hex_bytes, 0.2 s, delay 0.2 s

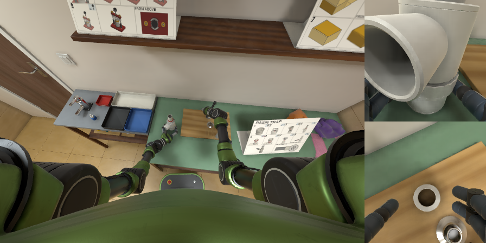R 220 876 530, 24 86 45, 88 0 -48, 71, tips 0 -45 145, 12 44 147, -12 43 147. L -90 937 439, 24 24 94, 97 0 -24, 53, tips 0 37 145, 12 -35 146, -12 -31 146. Base. Camera 1764, 0 89 46, 100 0 0

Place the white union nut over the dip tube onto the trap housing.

7FC7FE8D97FD5888006E9800800800800800800800800800800800800800800800B2B800800800800800800800800800800800800
